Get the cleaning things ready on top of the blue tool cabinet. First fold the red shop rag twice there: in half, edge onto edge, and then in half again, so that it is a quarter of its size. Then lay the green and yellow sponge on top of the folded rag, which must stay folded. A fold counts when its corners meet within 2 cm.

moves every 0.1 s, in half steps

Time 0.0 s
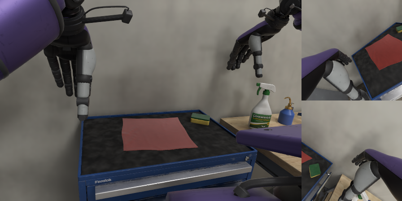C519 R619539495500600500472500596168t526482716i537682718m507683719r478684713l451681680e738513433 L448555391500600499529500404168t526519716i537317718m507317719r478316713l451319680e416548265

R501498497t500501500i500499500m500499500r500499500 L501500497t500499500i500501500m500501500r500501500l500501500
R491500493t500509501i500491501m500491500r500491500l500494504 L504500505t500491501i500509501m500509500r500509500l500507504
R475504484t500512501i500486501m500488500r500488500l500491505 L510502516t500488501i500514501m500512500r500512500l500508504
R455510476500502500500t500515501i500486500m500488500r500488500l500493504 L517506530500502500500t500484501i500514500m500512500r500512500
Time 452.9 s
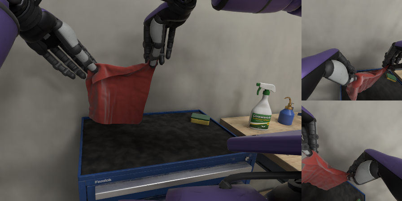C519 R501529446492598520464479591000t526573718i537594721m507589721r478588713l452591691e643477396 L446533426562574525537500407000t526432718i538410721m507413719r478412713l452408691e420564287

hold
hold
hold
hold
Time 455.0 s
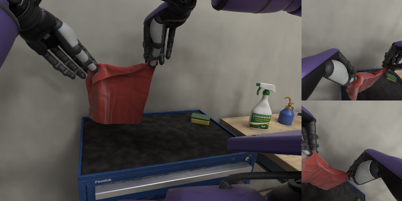C519 R501529446492598520464479591000t526573718i537594721m507589721r478588713l452591691e643477396 L446533426562574525537500407000t526432718i538410721m507413719r478412713l452408691e420564287

hold
hold
hold
hold
hold
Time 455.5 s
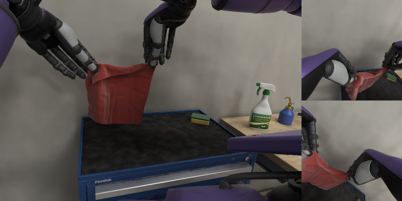C519 R501529446492598520464479591000t526573718i537594721m507589721r478588713l452591691e643477396 L446533426562574525537500407000t526432718i538410721m507413719r478412713l452408691e420564287

hold
hold
hold
hold
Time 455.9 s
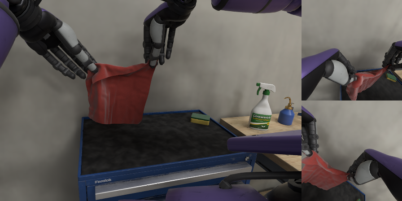C519 R501529446492598520464479591000t526573718i537594721m507589721r478588713l452591691e643477396 L446533426562574525537500407000t526432718i538410721m507413719r478412713l452408691e420564287

hold
hold
hold
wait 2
R502500499 L503498501
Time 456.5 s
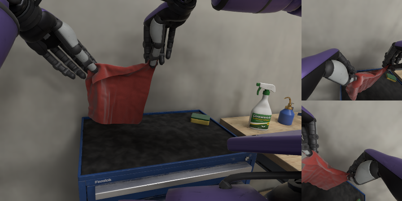C519 R501529446492598520464479591000t526573718i537594721m507589721r478588713l452591691e643477396 L446533426562574525537500407000t526432718i538410721m507413719r478412713l452408691e420564287

R503506514499498498500 L506498521498504507500
R505514532497496499500 L508498546497508514500
R506528551496496499500 L513500570495514521500
R506538557496496501500 L515506582495518527500
